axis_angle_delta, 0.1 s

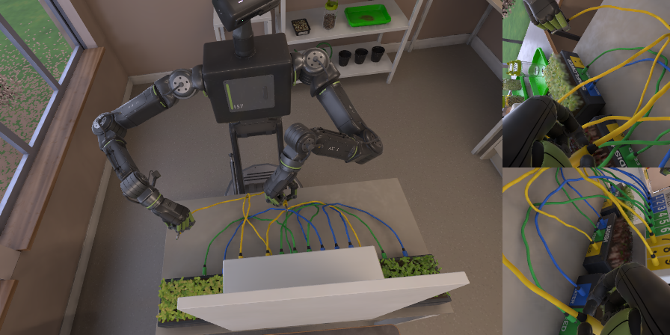R 467 -283 158, 43 -7 -90, 14 99 -1, 1, tips 18 35 105, 19 57 108, 6 45 63, -10 43 56, -22 42 51. L 463 67 270, 41 27 -87, -15 96 22, 1, tips 18 -35 105, 18 -57 108, 6 -45 63, -10 -43 56, -22 -42 50. Base. Camera 830 13 1035, -55 -4 -83, 7 99 -10

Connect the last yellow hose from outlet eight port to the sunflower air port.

right position: 1.9 -1.1 -2.4; rotation: 0.10 0.28 0.96 4.2; gripper: 0.0; thumb: 0.2 1.6 -0.9; index: 0.3 -1.8 -1.2; middle: 0.0 0.0 0.0; ring: 0.0 -0.1 0.0; little: 0.0 0.0 0.0
left position: 1.9 -5.1 -0.2; rotation: 0.46 0.36 -0.81 5.5; gripper: 0.0; thumb: 0.2 -1.6 -0.8; index: 0.4 1.7 -1.2; middle: 0.0 0.1 0.0; ring: 0.0 0.1 0.0; little: 0.0 0.0 0.0
base: 0.0 0.0 0.0
